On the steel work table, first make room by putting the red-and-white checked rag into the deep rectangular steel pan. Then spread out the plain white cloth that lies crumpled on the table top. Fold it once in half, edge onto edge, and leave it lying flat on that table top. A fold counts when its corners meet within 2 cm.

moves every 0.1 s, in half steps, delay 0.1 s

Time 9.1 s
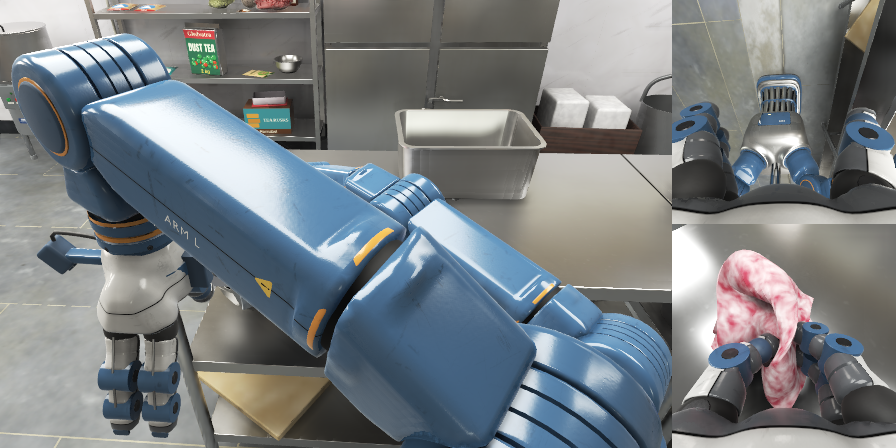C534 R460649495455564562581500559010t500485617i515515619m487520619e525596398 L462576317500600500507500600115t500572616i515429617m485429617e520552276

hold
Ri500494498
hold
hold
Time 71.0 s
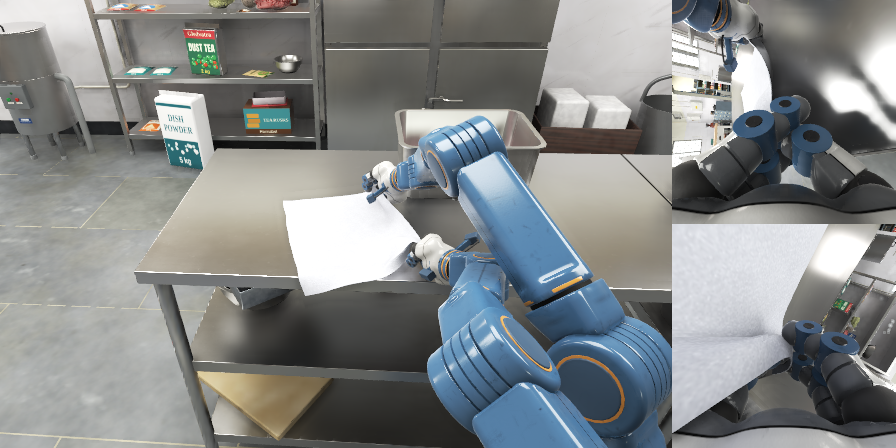C534 R522646506458557570452420537000t500495610i517507613m484507613e545574402 L539645435465542584554582481000t500492607i520511607m479507611e535594321

L500500500e476542495
Le478548496
Le482546497
Re511496504
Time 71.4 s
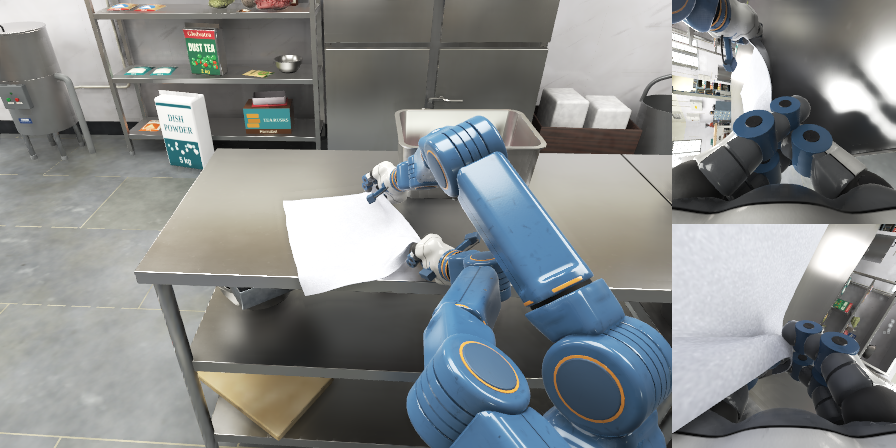C534 R522646506458558570452420537000t500495610i517507613m484507613e545574402 L539645435465543583554582481000t500492607i520511607m479507611e530603320

Re529492508
Re539490510
Re539490510
Re537492509
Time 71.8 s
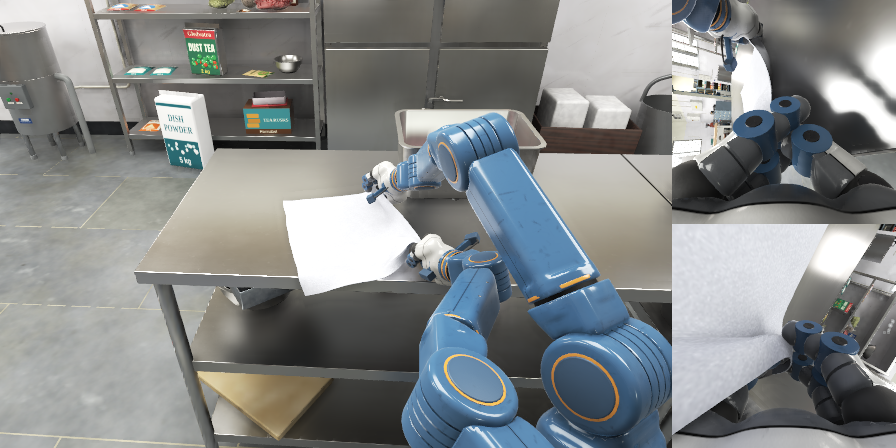C534 R522646506458557570452420537000t500495610i517507613m484507613e551573403 L539645435465543583554582481000t500492607i520511607m479507611e529607319

Re535496509 L500500500
Re535498509
Re535500509
Re535500509
